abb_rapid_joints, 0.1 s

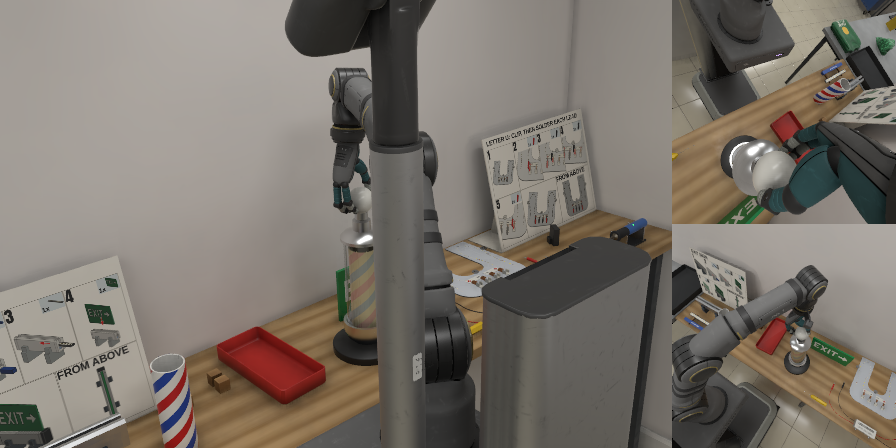R joints 31 25 9 61 3 98 -126, 453 -195 337, 11 -48 -87, -19 85 -49, 43, tips 13 11 104, 18 67 105, 3 67 105. Torso joints 516. Base. Camera -574 607 831, 75 -54 -39, -60 -80 -6
MoveAbsJ [30.9,25.3,8.5,61.3,2.7,98.2,-125.7], vmax, fine, tool0;
g_MoveTo 43.2;
Set_thumb [13.1,11.4,104.3];
Set_index [18.4,66.9,105.2];
Set_middle [3.3,67.3,105.2];
Set_torso [515.6];
Set_base [0.0,0.0,0.0];

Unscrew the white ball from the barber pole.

MoveAbsJ [33.5,24.0,12.4,63.5,-1.9,100.2,-155.7], vmax, fine, tool0;
g_MoveTo 28.4;
Set_thumb [13.1,26.4,101.8];
Set_index [17.9,56.4,103.7];
Set_middle [3.8,62.3,104.2];
